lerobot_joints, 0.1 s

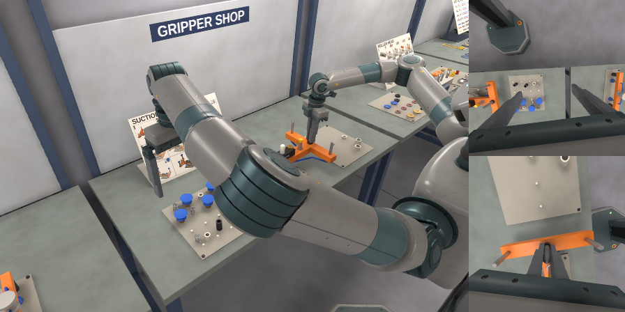R joints 107 41 -110 97 -78 80 166, 632 -256 120, 0 0 -100, -92 40 0, 16. L joints -23 132 31 87 128 -92 18, 542 472 376, 0 0 -100, 0 100 0, 128. Torso joints 680. Base. Camera 9 785 887, 59 -55 -59, -69 -73 -2
{"right_j1.pos": 106.8, "right_j2.pos": 41.4, "right_j3.pos": -109.6, "right_j4.pos": 96.5, "right_j5.pos": -78.4, "right_j6.pos": 80.5, "right_j7.pos": 165.6, "right_grip.pos": 12, "left_j1.pos": -23.2, "left_j2.pos": 131.7, "left_j3.pos": 30.7, "left_j4.pos": 87.3, "left_j5.pos": 127.6, "left_j6.pos": -92.2, "left_j7.pos": 17.8, "left_grip.pos": 100, "t1.pos": 680.0, "forward.pos": 0.0, "left.pos": 0.0, "turn_left.pos": 0.0}

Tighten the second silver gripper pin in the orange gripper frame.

{"right_j1.pos": 106.7, "right_j2.pos": 41.5, "right_j3.pos": -109.8, "right_j4.pos": 97.0, "right_j5.pos": -78.6, "right_j6.pos": 80.2, "right_j7.pos": 166.6, "right_grip.pos": 0, "left_j1.pos": -23.3, "left_j2.pos": 131.9, "left_j3.pos": 30.8, "left_j4.pos": 87.0, "left_j5.pos": 127.7, "left_j6.pos": -92.3, "left_j7.pos": 17.7, "left_grip.pos": 100, "t1.pos": 679.0, "forward.pos": 0.0, "left.pos": 0.1, "turn_left.pos": 0.0}
